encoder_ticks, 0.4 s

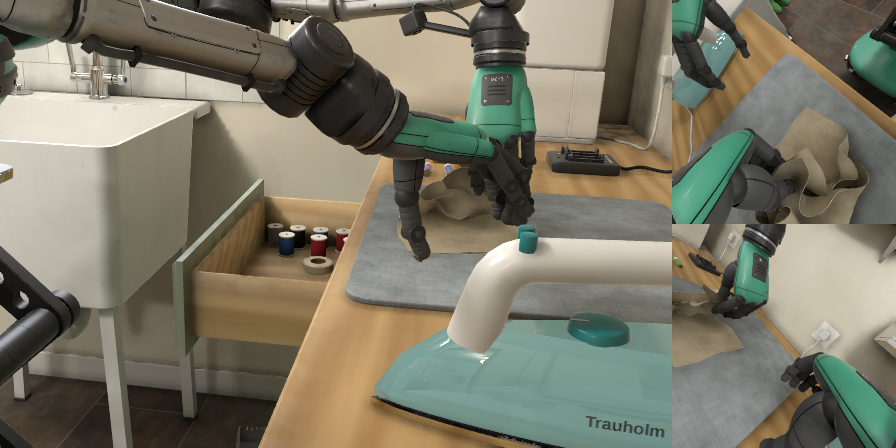R joints 102 40 -106 95 -132 30 -126, 633 -50 260, 29 16 -94, 82 47 34, 73, tips 15 3 125, 21 91 126, 4 91 125, -12 91 122, -27 92 108. L joints 89 9 -56 27 69 -90 -81, 664 175 250, 10 40 -91, 4 91 41, 0, tips 16 -42 124, 22 -54 126, 3 -50 127, -12 -47 122, -28 -49 109. Torso joints 243. Camera 607 -720 471, -13 94 -31, 99 15 3
3205,2502,842,3132,545,2392,619,73,15,3,125,21,91,126,4,91,125,-12,91,122,-27,92,108,3062,2152,1412,2355,2833,1021,1131,0,16,-42,124,22,-54,126,3,-50,127,-12,-47,122,-28,-49,109,243

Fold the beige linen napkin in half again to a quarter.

3205,2503,841,3132,546,2391,618,73,15,3,125,21,91,126,4,91,125,-12,92,122,-28,93,108,3081,2098,1409,2271,2825,1034,1145,0,21,-83,99,19,-28,113,5,-35,118,-12,-47,122,-28,-50,109,243
